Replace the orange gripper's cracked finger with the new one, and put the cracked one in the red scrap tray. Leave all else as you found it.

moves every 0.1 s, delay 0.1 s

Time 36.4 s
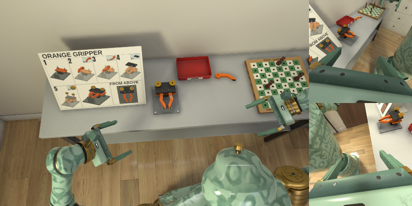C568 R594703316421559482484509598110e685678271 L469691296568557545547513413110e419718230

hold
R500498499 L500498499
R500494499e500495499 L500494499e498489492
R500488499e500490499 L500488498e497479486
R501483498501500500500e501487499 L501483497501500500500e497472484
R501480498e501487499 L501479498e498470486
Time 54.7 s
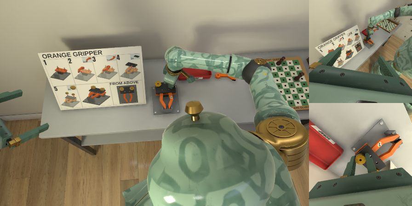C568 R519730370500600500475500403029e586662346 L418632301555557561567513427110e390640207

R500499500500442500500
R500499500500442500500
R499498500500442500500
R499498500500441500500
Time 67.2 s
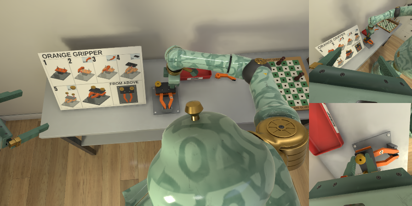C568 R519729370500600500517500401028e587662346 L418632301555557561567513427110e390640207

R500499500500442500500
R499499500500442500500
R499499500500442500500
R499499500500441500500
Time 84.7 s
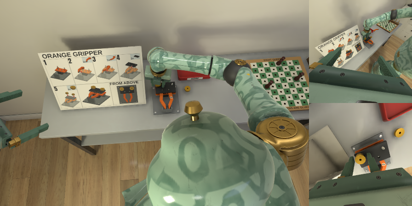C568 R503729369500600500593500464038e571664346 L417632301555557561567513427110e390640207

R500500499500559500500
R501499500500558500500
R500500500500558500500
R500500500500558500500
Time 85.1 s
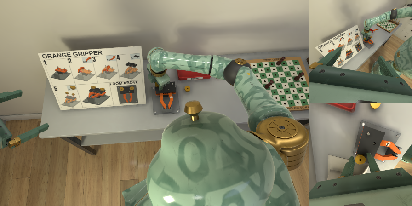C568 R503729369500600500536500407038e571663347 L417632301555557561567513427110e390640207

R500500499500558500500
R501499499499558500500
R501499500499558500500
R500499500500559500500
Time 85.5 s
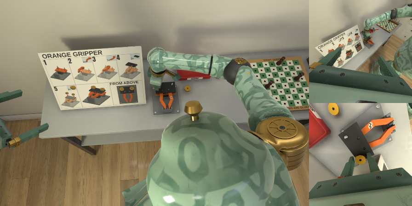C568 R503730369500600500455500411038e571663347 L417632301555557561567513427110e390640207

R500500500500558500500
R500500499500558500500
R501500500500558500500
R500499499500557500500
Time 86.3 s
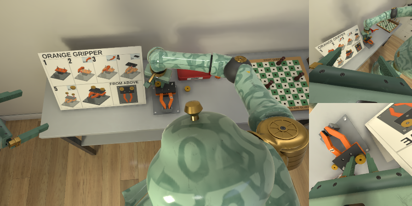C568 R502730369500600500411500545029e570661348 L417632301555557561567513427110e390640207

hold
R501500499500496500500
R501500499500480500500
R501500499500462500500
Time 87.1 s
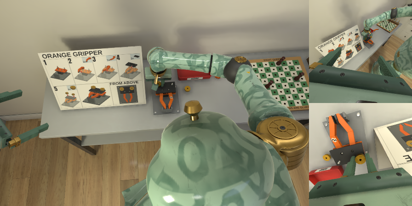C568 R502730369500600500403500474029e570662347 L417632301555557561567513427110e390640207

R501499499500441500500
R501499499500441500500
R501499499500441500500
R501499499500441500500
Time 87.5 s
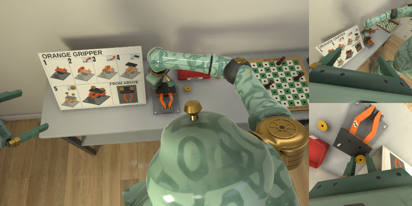C568 R502730369500600500454500411029e571663347 L417632301555557561567513427110e390640207

R501499499500441500500
R501499499500441500500
R501499500500442500500
R501499500500442500500
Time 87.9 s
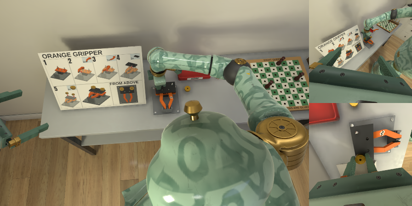C568 R502729369500600500536500407029e571664346 L417632301555557561567513427110e390640207

R501499500500441500500
R501499500500441500500
R501499500500442500500
R501499500500442500500
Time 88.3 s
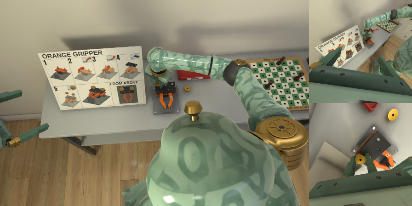C568 R502729369500600500593500464029e571664346 L417632301555557561567513427110e390640207

R501499500500442500500
R500499500500443500500
R500499500500445500500
R500499500500452500510
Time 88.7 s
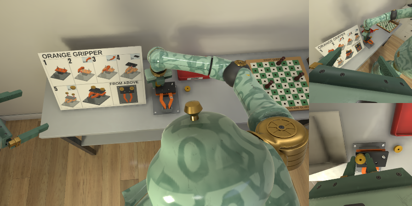C568 R502729369500600500590500545029e570665346 L417632301555557561567513427110e390640207

R500499500500470500509
hold
hold
hold
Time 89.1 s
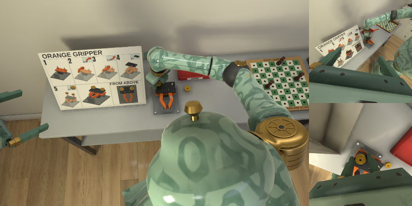C568 R502729369500600500568500573038e570665346 L417632301555557561567513427110e390640207

hold
R501500499500519500500
R501500499500539500500
R501499500500552500500
R500499500500556500500
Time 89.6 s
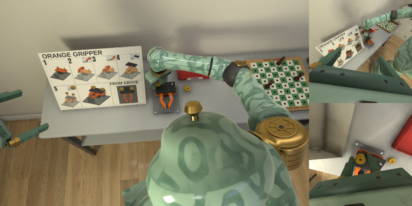C568 R503729369500600500589500545038e571665346 L417632301555557561567513427110e390640207

R500500500500558500500
R500500500500558500500
R500499500500558500500
R500499500500559500500
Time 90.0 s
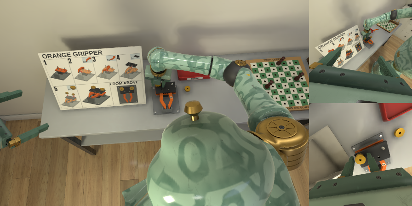C568 R502729369500600500593500464038e571664346 L417632301555557561567513427110e390640207

R500499500500558499500
R501500500500558499500
R500500499500558500500
R501500499500558500500
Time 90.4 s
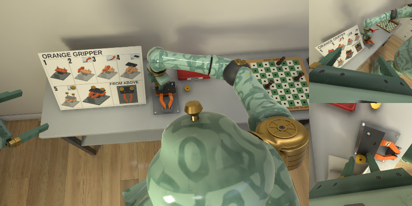C568 R503729369500600500536500407038e570664346 L417632301555557561567513427110e390640207

R501499500500558500500
R500499500500558500500
R500500500500558500500
R500500499500558500500
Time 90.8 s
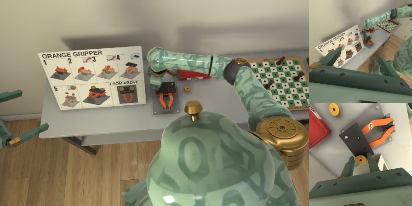C568 R502729369500600500455500411038e570663347 L417632301555557561567513427110e390640207

R500500500500558500500
R500499500500558500500
R500499500500558500500
R501499499500557500500
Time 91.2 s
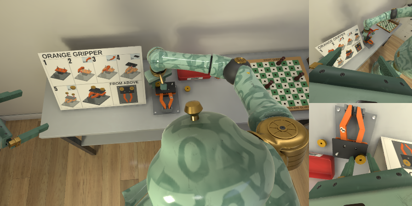C568 R502729369500600500407500464038e570662347 L417632301555557561567513427110e390640207

R501500499500554500500
R500500499500548500480
R500499500500530500500
R500499500
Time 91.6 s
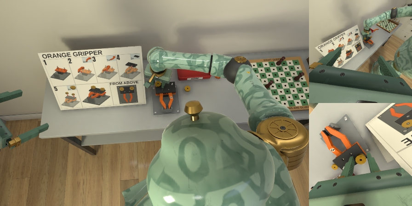C568 R502729369500600500411500545029e570661348 L417632301555557561567513427110e390640207

hold
R501499500500497500500
R501499500500480500500
R501499500500462501500
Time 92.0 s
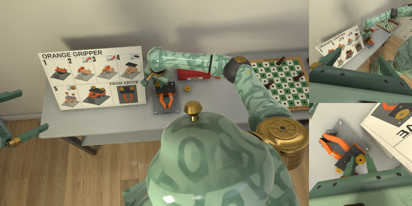C568 R502729369500600500411500545029e570662348 L417632301555557561567513427110e390640207

R501499500500450501500
R501499500500444500500
R501499500500441500500
R500499500500441500500
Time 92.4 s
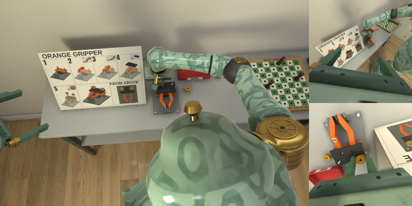C568 R502729369500600500403500474029e570662347 L417632301555557561567513427110e390640207

R500499500500442501500
R500499500500442501500
R501499500500442500500
R501499500500442500500
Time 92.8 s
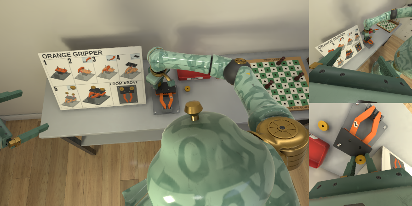C568 R502729369500600500455500411029e571663347 L417632301555557561567513427110e390640207

R500499500500442500500
R500499500500442500500
R500499500500442500500
R500499500500441500500
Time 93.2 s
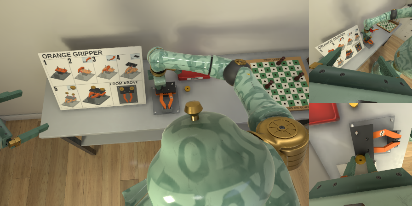C568 R502729369500600500535500406029e570664346 L418632301555557561567513427110e390640207

R500499499500441500500
R500499499500442500500
R500499499500442500500
R500499499500441500500
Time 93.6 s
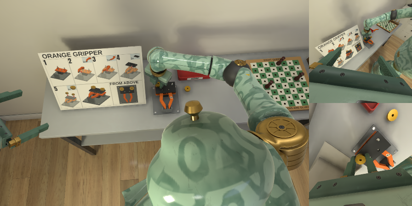C568 R502729369500600500593500464029e570665346 L417632301555557561567513427110e390640207

R500499499500442500500
R500499499500443500500
R501498499500446500500
R501498499500452500510
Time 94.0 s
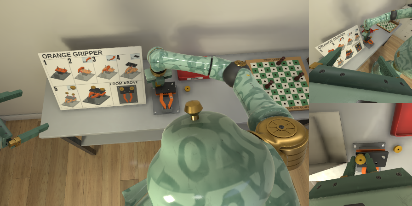C568 R502729369500600500590500544029e570665346 L417632301555557561567513427110e390640207

R501498499500470500509
R501499500
R500500500500498500500
hold
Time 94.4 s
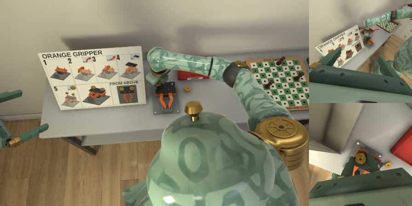C568 R503729369500600500568500573038e571665345 L418632301555557561567513427110e390640207

hold
hold
R501499500500520500500
R500500500500540500500
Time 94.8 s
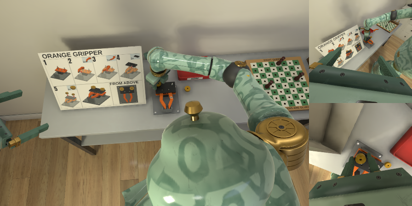C568 R503729369500600500575500567038e571665346 L417632301555557561567513427110e390640207

R500500500500552500500
R500500500500556500500e500495503
R501499500500557500500
R501499500500558500500
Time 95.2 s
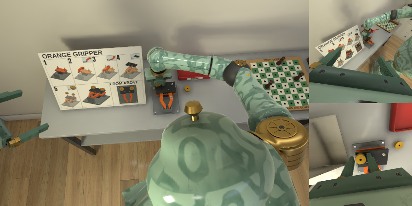C568 R502729369500600500600500495038e571664346 L417632301555557561567513427110e390640207

R501499500500559500500
R500500499500559500500
R500500499500558500500
R500500500500557500500
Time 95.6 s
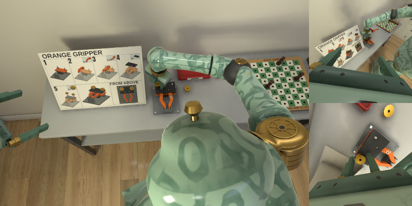C568 R502729369500600500563500422038e571663347 L417632301555557561567513427110e390640207

R500499500500558500500
R500499500500559500500
R500499499500559500500
R501500500500558500500
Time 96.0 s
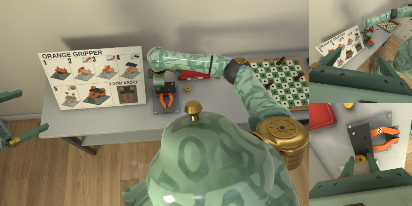C568 R502729369500600500484500401038e571662347 L417632301555557561567513427110e390640207

R501500500500558500500
R500500500500558500500
R500499499500558500500
R500499499500558500500
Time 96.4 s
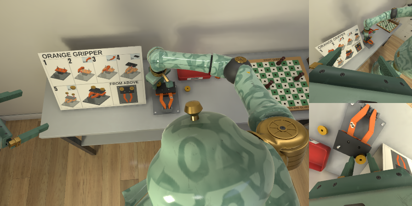C568 R502729369500600500416501446038e570662348 L417632301555557561567513427110e390640207

R501500500500558501500
R500500500500558501500
R500499499500554500500
R500499499500548500480
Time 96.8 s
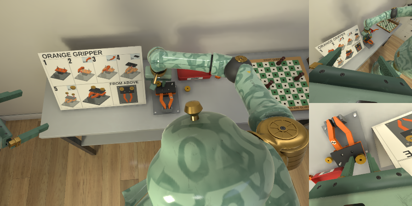C568 R502729369500600500403500524038e570661348 L418632301555557561567513427110e390640207

R500499500500529500500
R501500500500511500500
hold
R501500500500497500500
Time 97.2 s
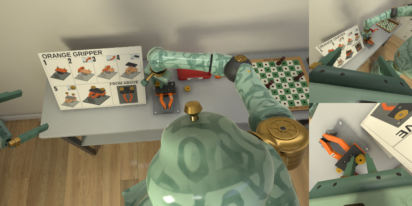C568 R502729369500600500413500549029e570661348 L417632301555557561567513427110e390640207

R501500500500480500500
R501499500500462500500
R501499500500449500500
R501499500500444500500
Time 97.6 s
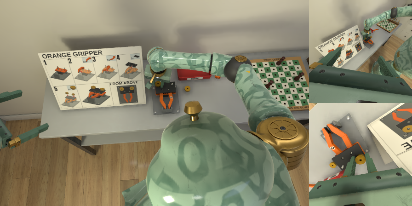C568 R502729369500600500400500504029e571661348 L417632301555557561567513427110e390640207

R501499500500442500500
R500499500500442500500
R500499500500442500500
R500499500500442500500
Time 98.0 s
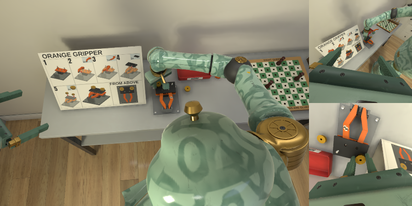C568 R503729369500600500429500429029e571662347 L418632301555557561567513427110e390640207

R500499500500441500500
R500499500500441500500
R500499500500442500500
R500499500500442500500
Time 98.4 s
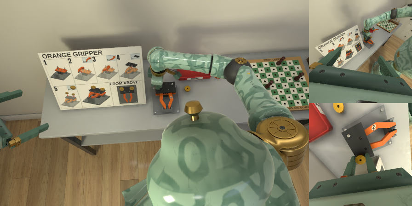C568 R503729369500600500505500400029e571663347 L418632301555557561567513427110e390640207

R500499500500442500500
R500499499500441500500
R500499499500441500500
R500499499500442500500
